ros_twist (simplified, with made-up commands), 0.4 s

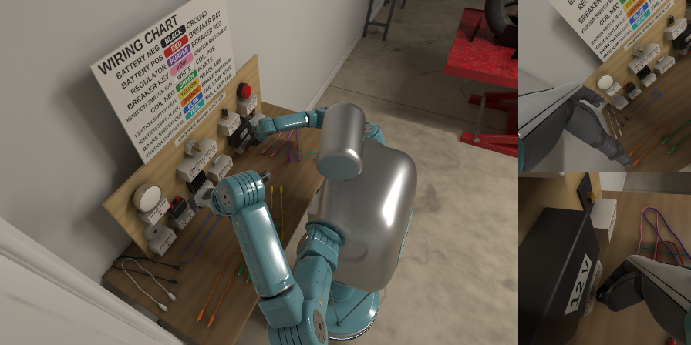R 619 -213 871, 60 43 -68, -8 -81 -58, 0, tips 14 42 122, 18 48 124, 7 45 62. L 328 341 1283, 0 0 -100, -100 0 0, 96, tips 15 12 123, 21 -106 124, 4 -106 125. Base. Camera 13 601 1927, 35 -52 -78, -87 -49 -6

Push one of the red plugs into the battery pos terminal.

right_twist: {linear: {x: 0.000, y: 0.000, z: 0.000}, angular: {x: 0.00, y: 0.00, z: 0.00}}
right_gripper: {position: 0.000}
right_thumb: {thumb_x: -0.006, thumb_y: -0.051, thumb_z: 0.023}
right_index: {index_x: -0.010, index_y: 0.048, index_z: 0.028}
right_middle: {middle_x: 0.000, middle_y: -0.003, middle_z: 0.010}
left_twist: {linear: {x: 0.000, y: 0.000, z: 0.000}, angular: {x: 0.00, y: 0.00, z: 0.00}}
left_gripper: {position: 0.096}
left_thumb: {thumb_x: 0.000, thumb_y: 0.000, thumb_z: 0.000}
left_index: {index_x: 0.000, index_y: 0.000, index_z: 0.000}
left_middle: {middle_x: 0.000, middle_y: 0.000, middle_z: 0.000}
cmd_vel: {linear: {x: 0.000, y: 0.000}, angular: {z: 0.000}}
